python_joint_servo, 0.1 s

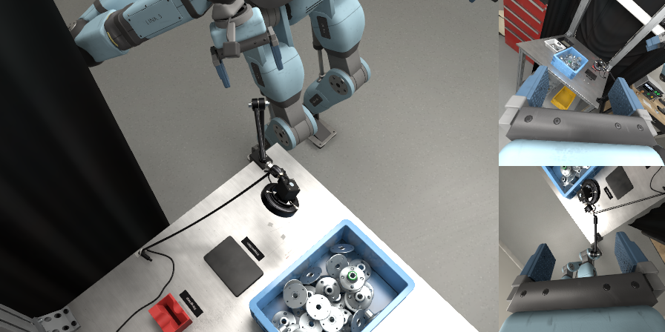R joints -19 65 46 141 75 -104 -120, 357 -488 520, 43 -5 -90, -45 -88 -17, 94. L joints 62 49 -82 118 16 -2 -108, 538 65 439, 39 -92 -7, -86 -39 34, 94. Torso joints 498. Camera 847 -859 1257, -40 28 -88, 65 76 -5
right.servo_j([-0.329, 1.134, 0.796, 2.468, 1.311, -1.816, -2.089])
right.gripper.move(0.094)
left.servo_j([1.080, 0.856, -1.427, 2.065, 0.271, -0.031, -1.876])
left.gripper.move(0.094)
torso.move(0.498)

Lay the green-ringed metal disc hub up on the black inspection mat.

right.servo_j([-0.342, 1.126, 0.794, 2.471, 1.298, -1.808, -2.094])
left.servo_j([1.067, 0.854, -1.423, 2.060, 0.263, -0.026, -1.879])
torso.move(0.523)
